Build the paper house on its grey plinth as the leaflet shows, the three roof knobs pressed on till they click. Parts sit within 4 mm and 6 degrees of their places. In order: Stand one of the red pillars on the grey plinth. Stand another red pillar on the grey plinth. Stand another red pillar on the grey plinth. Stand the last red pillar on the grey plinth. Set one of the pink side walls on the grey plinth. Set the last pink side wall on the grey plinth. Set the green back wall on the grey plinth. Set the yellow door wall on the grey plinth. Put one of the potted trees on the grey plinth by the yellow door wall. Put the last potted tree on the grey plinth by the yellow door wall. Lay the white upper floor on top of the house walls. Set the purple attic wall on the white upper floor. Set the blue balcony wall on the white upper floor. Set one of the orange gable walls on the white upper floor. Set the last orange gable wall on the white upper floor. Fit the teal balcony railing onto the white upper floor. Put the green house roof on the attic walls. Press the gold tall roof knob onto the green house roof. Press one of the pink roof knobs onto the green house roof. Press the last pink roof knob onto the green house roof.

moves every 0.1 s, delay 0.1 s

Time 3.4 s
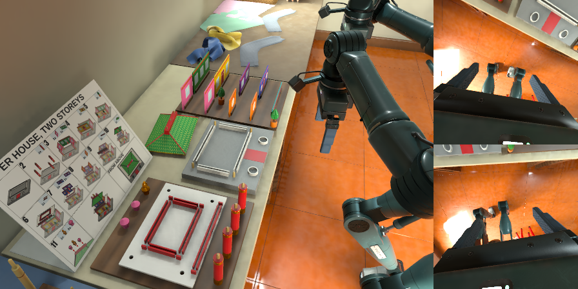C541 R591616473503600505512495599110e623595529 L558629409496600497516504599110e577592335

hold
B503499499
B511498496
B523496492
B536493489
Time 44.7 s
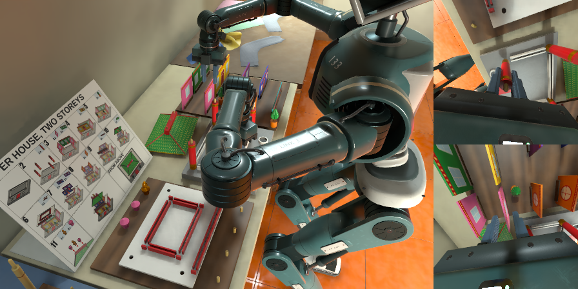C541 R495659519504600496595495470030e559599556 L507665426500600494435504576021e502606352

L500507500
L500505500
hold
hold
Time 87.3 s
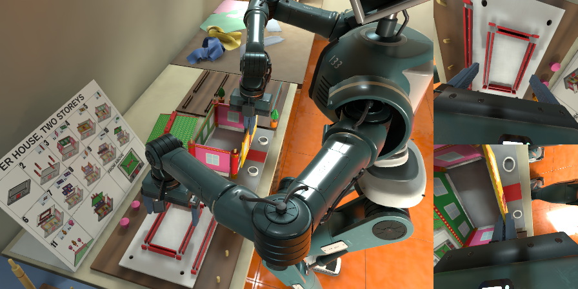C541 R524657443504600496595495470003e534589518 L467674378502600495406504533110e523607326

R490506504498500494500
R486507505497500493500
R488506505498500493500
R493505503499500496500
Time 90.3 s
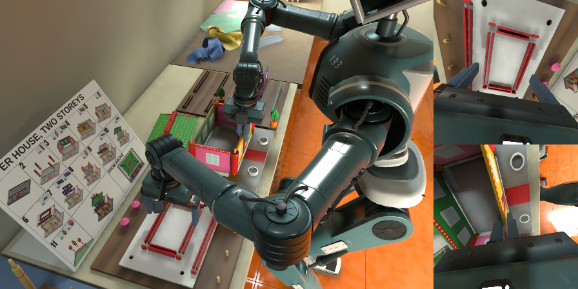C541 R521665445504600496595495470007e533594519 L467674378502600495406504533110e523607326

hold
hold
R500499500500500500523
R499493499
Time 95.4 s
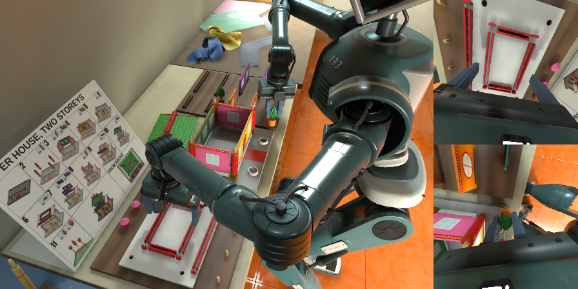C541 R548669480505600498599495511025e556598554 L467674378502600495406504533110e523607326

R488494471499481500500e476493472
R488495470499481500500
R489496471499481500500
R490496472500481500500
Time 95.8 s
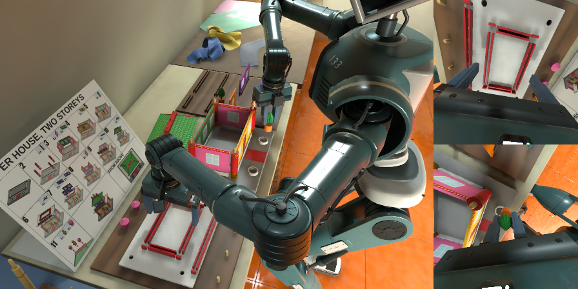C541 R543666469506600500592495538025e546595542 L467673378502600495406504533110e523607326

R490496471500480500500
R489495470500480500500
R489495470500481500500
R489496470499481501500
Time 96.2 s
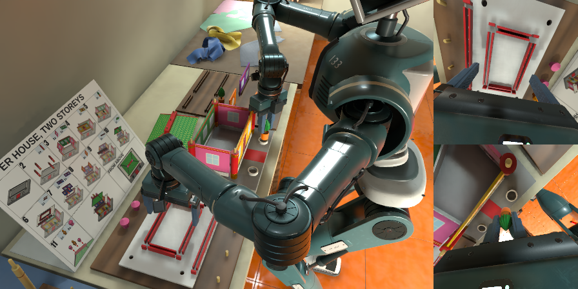C541 R539664458506600501577494563025e538595530 L467674378502600495406504533110e523607326

R488497470499481501500
R487498471500481500500
R487499471500480500500
R488501471500481500500
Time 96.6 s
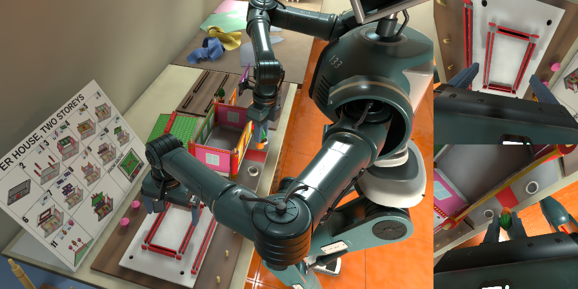C541 R533663446505600503557495582025e533595518 L467674378502600495406504533110e523607326

R490504474500483500500
R492507479499485500500
R495512487499490501500
R498516494
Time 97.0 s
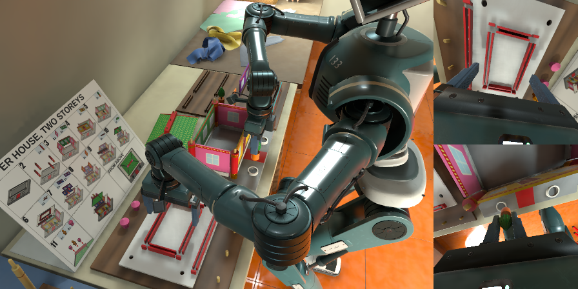C541 R528664436505600504534495594025e530598507 L467674378502600495406504533110e523607326

R500514498500499500500
R500510499
R500506499
hold
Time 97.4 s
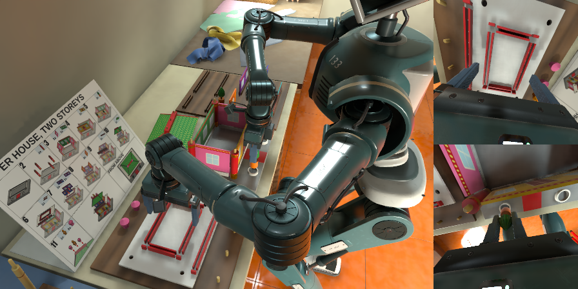C541 R528670434504600504530495595025e530601505 L467674378502600495406504533110e523607326

hold
hold
R500500500498500501500
R500501500496500502500
R501502500494500503500
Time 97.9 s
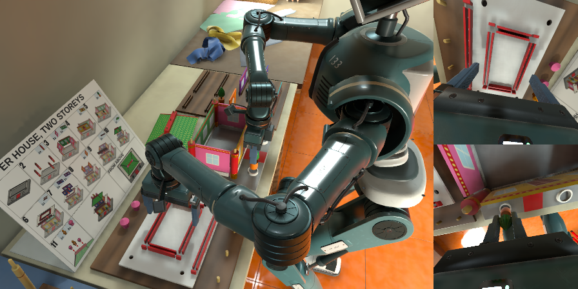C541 R528671434504600503530496595025e530601506 L467674378502600496406504533110e523607326

R501502500492500503500
R500502500493500503500
R500502499495500502500
R501505499
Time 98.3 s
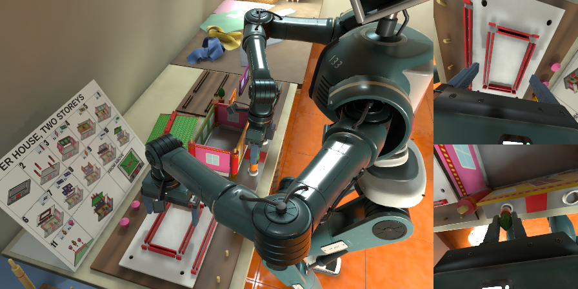C541 R528672434499600493530507595025e531603511 L467674378502600495406504533110e523607326

R501507500
R500505502
R500502503
R501501504
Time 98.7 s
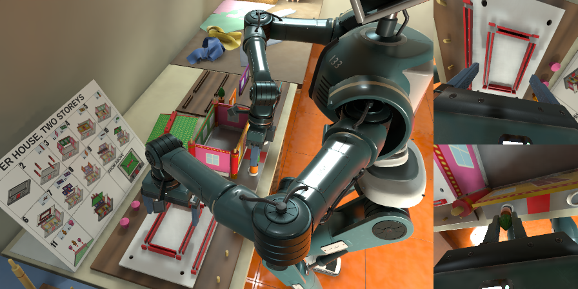C541 R528674434499600491530509595025e531604512 L467674378502600495406504533110e523607326

R501501503501500500500
R500503500505500499500
R500505497509500497500
R500506496509500497500
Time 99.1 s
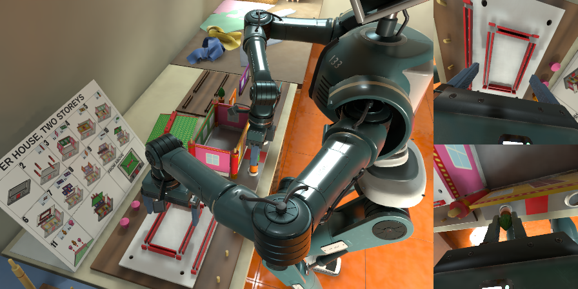C541 R528674434499600493530507595025e531604511 L467674378502600495406504533110e523607326

R500505496507500498500
R500502498504500499500
hold
hold
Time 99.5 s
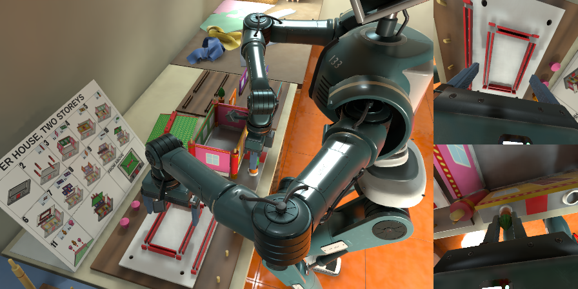C541 R528676433502600504530495595025e529604504 L467674378502600495406504533110e523607326

R500501500500500500517
hold
hold
hold
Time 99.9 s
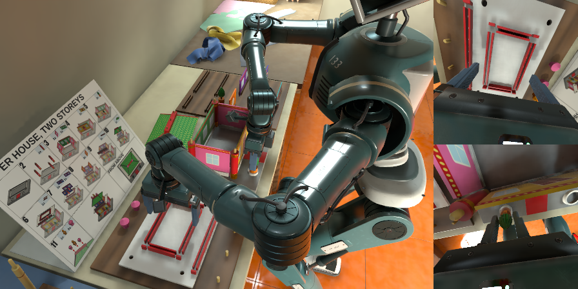C541 R528676433502600504530495595036e529604504 L467674378502600495406504533110e523607326

hold
hold
R500496500
R500490500
R500480500
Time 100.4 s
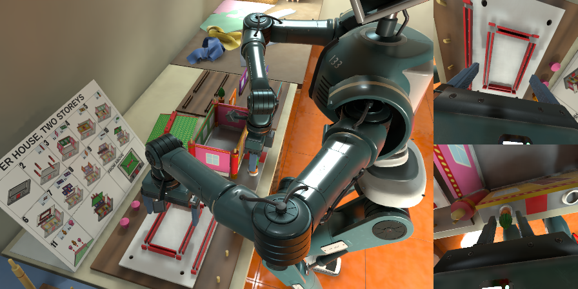C541 R528675433502600504530495595042e529604504 L467674378502600495406504533110e523607326

R500470500
R497466507
R494469519500502499500
R490475533500504499508
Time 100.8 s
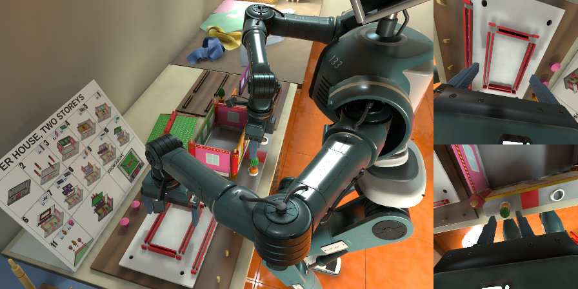C541 R527663435502600504530495595042e530598506 L467674378502600496406504533110e523607326

R489482543500505500500
R489488550500505500500
R488492554500505499500e520493547
R488495555500506499500
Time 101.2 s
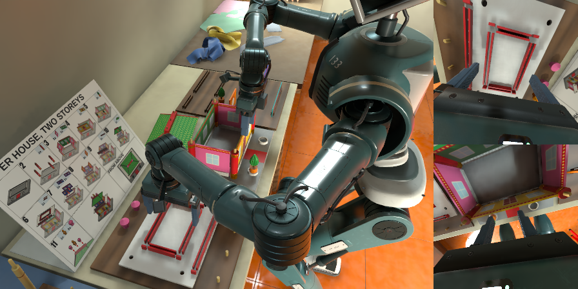C541 R523655454503600503537496593050e535594522 L467674378502600496406504533110e523607326

R488497554500506500500
R488499554501506500500
R488499555501506500500
R487499555501505499500
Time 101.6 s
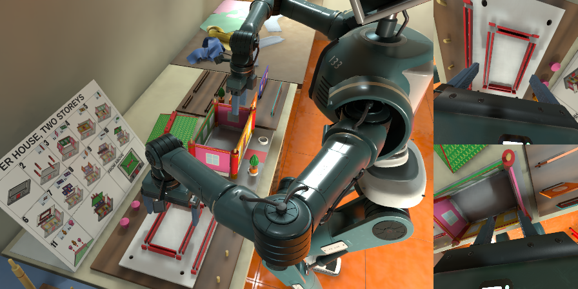C541 R518654477504600503545495589050e545593541 L467674378502600496406504533110e523608326

R486499554500505499500
R487501554500506500500
R488503554500506500500
R488505554501505500500e524504519
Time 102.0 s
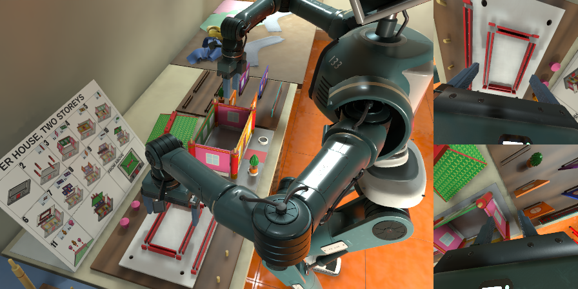C541 R513654499504600502552496585050e557595554 L467674378502600496406504533110e523608326

R486505554501506500500e521502515
R487507551500506500500e518503512
R490511548500505500500
R494514537500503500500
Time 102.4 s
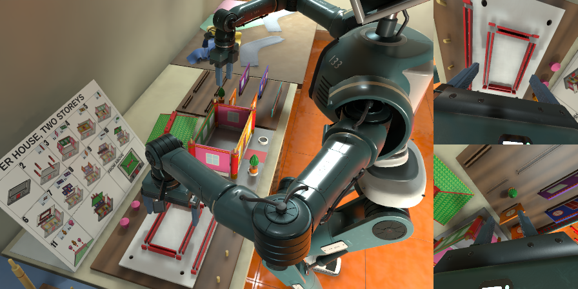C541 R508657521505600502559496581050e566597561 L467674378502600496406504533110e523607326

R496516521501502500500
R498515507
R499511500
R499506499
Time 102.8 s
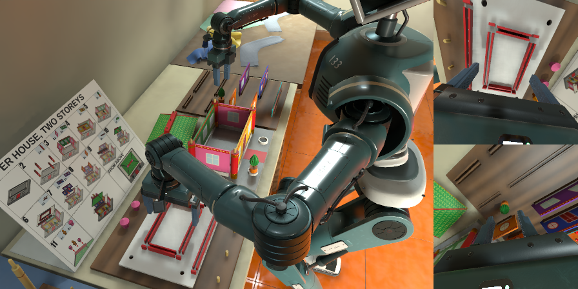C541 R506663529505600503560495580050e569600563 L467674378502600495406504533110e523607326

R499504499
hold
hold
hold
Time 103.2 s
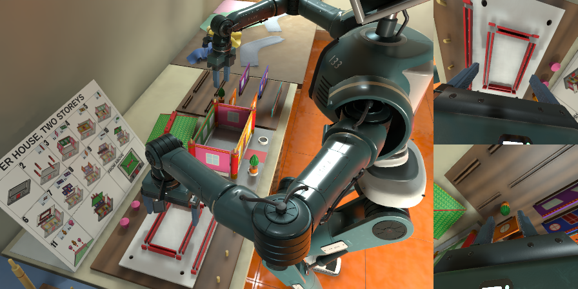C541 R506665529505600503560495579050e569601563 L467674378502600495406504533110e523607326

R499506499499500500492
R499514499
R499523499
R499527500
R500524500
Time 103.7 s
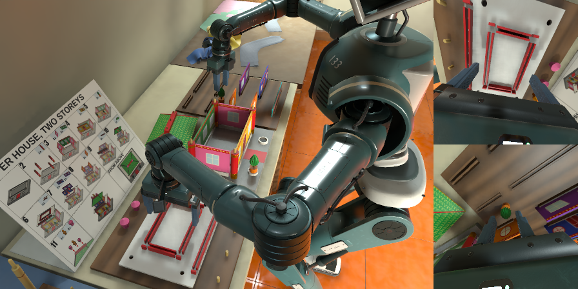C541 R506670529505600502560495580042e568603562 L467674378502600495406504533110e523607326

R500517500
R500508499
hold
hold
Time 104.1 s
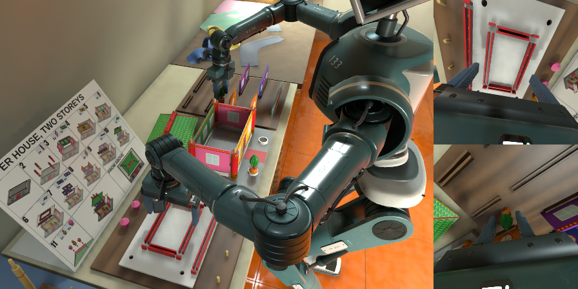C541 R505678528505600502560495580042e567606562 L467674378502600495406504533110e523607326

R500499501500501500460
R500500501500501500460
R500500500500500500460
hold
